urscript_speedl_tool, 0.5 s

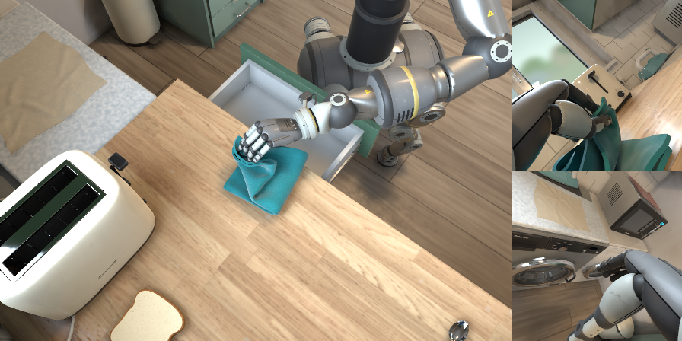R -158 581 932, -1 100 0, -100 -1 -9, 81, tips 13 -10 103, 18 89 104, 3 89 105, -11 90 102, -24 88 86. L -43 736 402, -66 69 -30, 67 72 18, 0, tips 23 -40 103, 18 -52 107, 4 -39 102, -11 -40 102, -23 -42 92. Camera 1696, -3 90 43, 100 4 0

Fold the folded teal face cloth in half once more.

speedl(in_tool([0.000, 0.000, 0.000, 0.00, 0.00, 0.00]), a=5) # right
rq_move(0) # right
set_thumb([0.000, 0.000, 0.000]) # right
set_index([0.000, 0.000, 0.000]) # right
set_middle([0.000, 0.000, 0.000]) # right
set_ring([0.000, 0.000, 0.000]) # right
set_little([0.000, 0.000, 0.000]) # right
speedl(in_tool([-0.011, -0.007, 0.009, -0.03, 0.30, 0.34]), a=5) # left
rq_move(255) # left
set_thumb([0.000, 0.000, 0.000]) # left
set_index([0.000, 0.000, 0.000]) # left
set_middle([0.000, 0.000, 0.000]) # left
set_ring([0.000, 0.000, 0.000]) # left
set_little([0.000, 0.000, 0.000]) # left
